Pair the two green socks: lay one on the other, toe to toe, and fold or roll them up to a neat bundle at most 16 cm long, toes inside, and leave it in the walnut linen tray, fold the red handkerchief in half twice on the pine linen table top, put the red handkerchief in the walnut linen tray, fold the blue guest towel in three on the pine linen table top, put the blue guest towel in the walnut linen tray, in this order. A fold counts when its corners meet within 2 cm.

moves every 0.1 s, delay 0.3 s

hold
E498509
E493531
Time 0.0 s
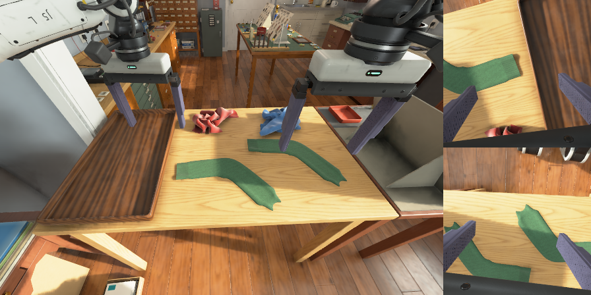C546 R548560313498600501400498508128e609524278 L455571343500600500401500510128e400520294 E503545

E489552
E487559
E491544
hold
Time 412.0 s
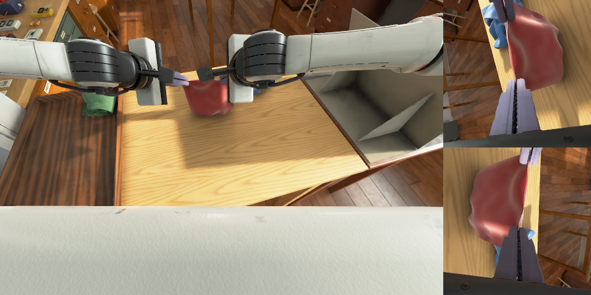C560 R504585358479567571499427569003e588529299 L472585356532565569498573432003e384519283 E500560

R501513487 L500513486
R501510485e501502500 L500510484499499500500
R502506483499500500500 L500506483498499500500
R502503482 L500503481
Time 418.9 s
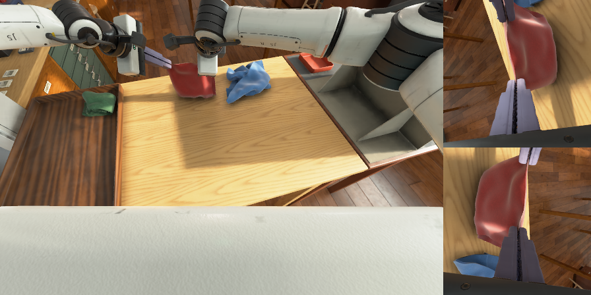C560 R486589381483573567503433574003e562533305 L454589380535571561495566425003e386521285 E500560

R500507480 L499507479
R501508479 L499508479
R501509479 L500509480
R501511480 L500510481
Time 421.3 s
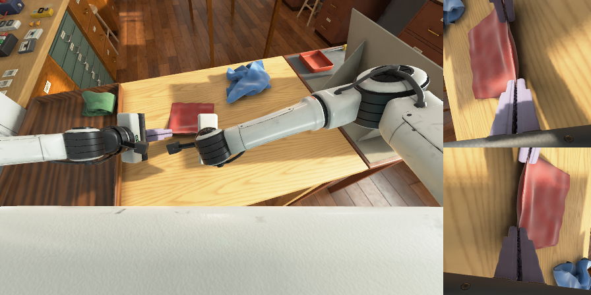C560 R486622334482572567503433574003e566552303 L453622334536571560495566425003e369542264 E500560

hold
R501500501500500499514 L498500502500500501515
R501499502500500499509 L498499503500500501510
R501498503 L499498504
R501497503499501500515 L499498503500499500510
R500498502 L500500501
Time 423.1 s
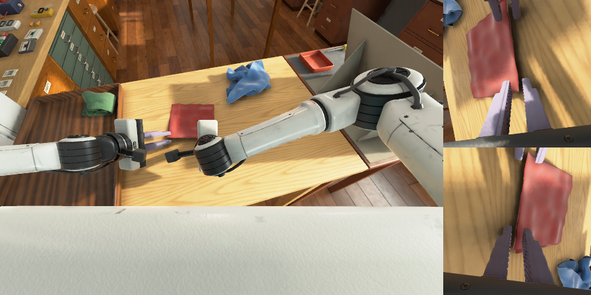C560 R486621329483573566502433574018e565552303 L453621329535571561495567425018e368543260 E500560

R500485497488500500504 L500484498488500500504
R500484498488500500500 L500485498487500500500
R500487499487500500503 L501487499487500500503
R500491502486500500500 L501491502487500500500
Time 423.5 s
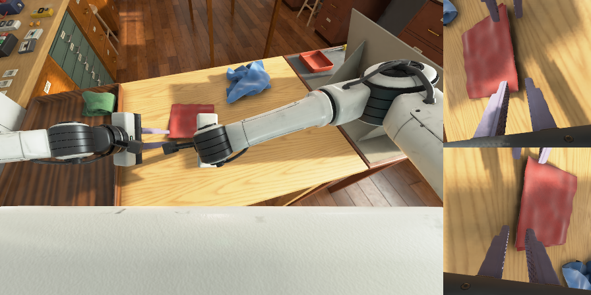C560 R486618327483580557503442582026e567549303 L453617327535578552494557418026e367538261 E500560

R500493505486500500503e502490501 L501493506486500500503
R500494512486500500500 L501495512485500500500
R501495518486500500503 L500496516485500500503
R500496520486500501500 L500497519486500500500
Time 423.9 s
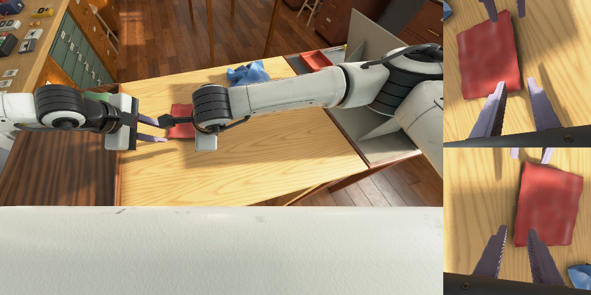C560 R486612327483590540503459591033e569544304 L453611327534587536494541409033e369532265 E500560

R499496520486500501503 L500497520486500500503
R500497517486500500500 L500497517486500500500
R500498513487500500500 L500497512487500500500
R500498507492500500500 L500498506492500500500
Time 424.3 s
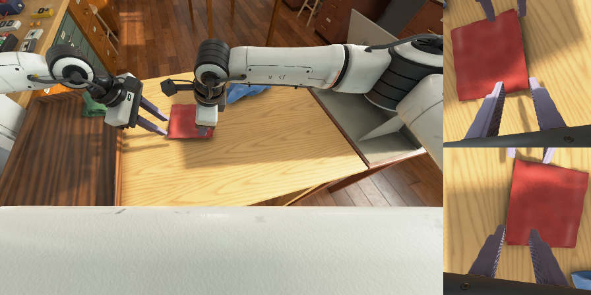C560 R486610334482596520503480598039e568542304 L453609335534592516494520402039e376529275 E500560

hold
hold
R500500500
R500502500 L500501501
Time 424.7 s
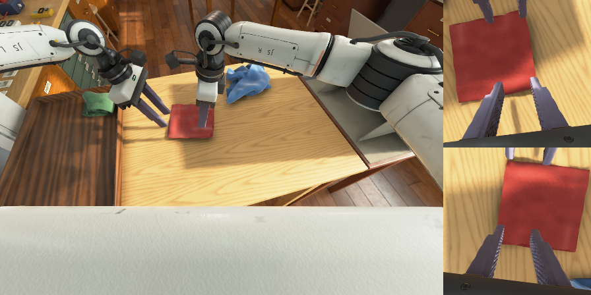C560 R486609340482598502503499600042e562543305 L453608340534594499494501400042e384529284 E500560

R500506499500500501500 L500506500500500501500
R500512498 L500512498500500502500
R500517498500500501500 L499517498
R500519497500500502500 L499519498500500502500
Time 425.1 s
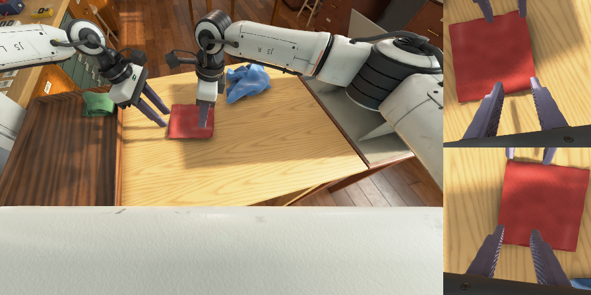C560 R486609340482598502503498600042e562543305 L453608341534594499494502400042e384530284 E500560

R501519498 L500518499
R501516499500500502500 L501516499500500501500
R500513499 L500514499
R499511500 L500511500
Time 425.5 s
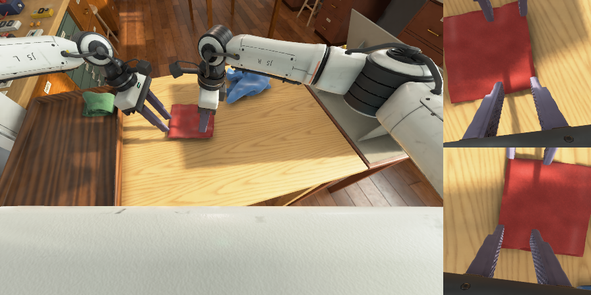C560 R486615339480598502503498600042e563547304 L453615340532595499494501400042e385532285 E500560

R499510501 L500510500
R499509501 L500509500
R499506500 L499507500
R500504500 L499504500
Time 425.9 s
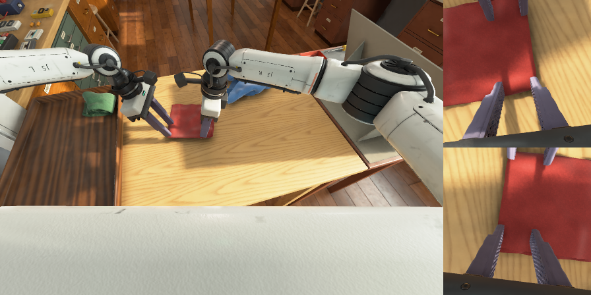C560 R486622339478598502503499600042e564550303 L453621340531595499494501400042e386534286 E500560

L500502500
L500502500
hold
hold
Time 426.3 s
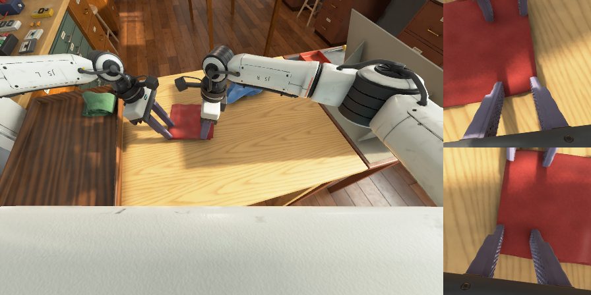C560 R486624339478598502503498600042e563551303 L453624340531595499494501400042e386536287 E500560

hold
R500503500 L499503500
R500504500500501500497 L499504500500500501497
L500504499
hold
L500504499499500500500
hold
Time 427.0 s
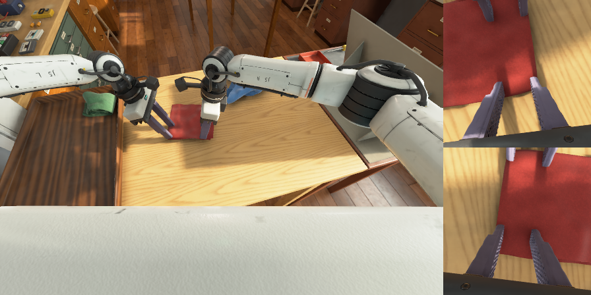C560 R486624340478598503504498600042e563551304 L453624340531595500494502400042e386536287 E500560

hold
R500504500500500500496 L499504499499500500496
hold
hold
R501504500499500499497 L499505499499500500497
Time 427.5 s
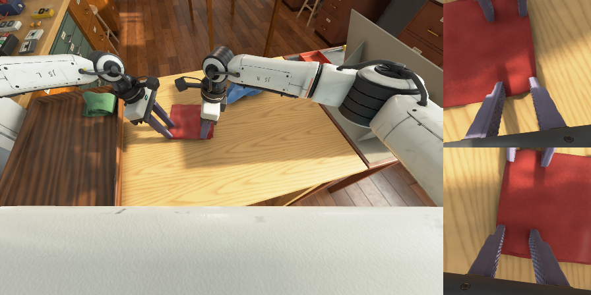C560 R486624340478598503504498600039e563551304 L453624340531595500494502400039e386536287 E500560

R501504500499500499497
hold
R501504500
R501504500500500500496 L500505499499500500496
